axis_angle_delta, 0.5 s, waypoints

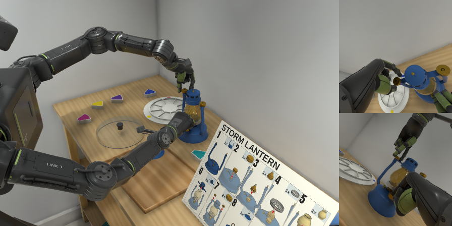R 616 220 68, 42 56 -72, 43 57 70, 0, tips 21 44 81, 17 48 125, 6 44 74, -10 40 66, -22 38 60. L 623 315 183, 0 0 -100, -72 -69 0, 3, tips -1 -34 124, 31 -60 125, 7 -44 70, -10 -42 61, -22 -41 55. Base. Camera 482 -962 870, 5 85 -53, 100 -7 -2

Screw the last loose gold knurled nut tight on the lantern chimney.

right position: 0.2 -0.4 -1.7; rotation: -0.82 0.44 -0.38 1.6; thumb: 0.0 0.0 0.0; index: 0.4 -1.5 -0.7; middle: 0.0 0.0 0.0; ring: 0.0 -0.1 0.0; little: 0.0 0.1 0.0
left position: 0.1 0.0 -0.1; rotation: -0.41 0.69 -0.60 0.1; gripper: 1.1; thumb: 1.7 0.3 0.0; index: -1.6 -0.4 0.0; middle: 0.0 0.0 0.0; ring: 0.0 0.0 -0.1; little: 0.0 0.0 0.0
base: 0.0 0.0 0.0
